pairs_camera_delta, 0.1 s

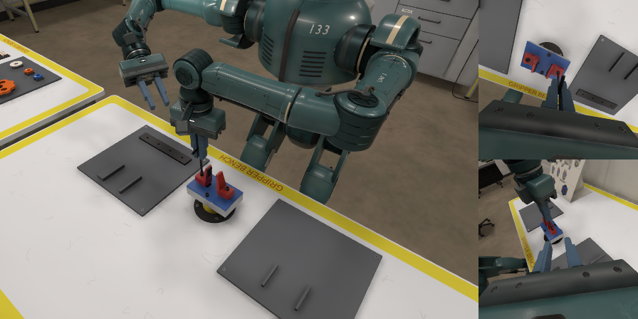R -199 -141 785, 43 88 -19, -86 33 -39, 25. L -90 -16 737, -3 73 68, -91 -30 29, 4. Base. Camera 1459, 3 -73 -68

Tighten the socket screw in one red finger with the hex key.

R: position x=+0 y=+0 z=+0 | L: position x=+0 y=+3 z=+3 rotation rx=+0.0 ry=+13.2 rz=+12.2 grip=-4
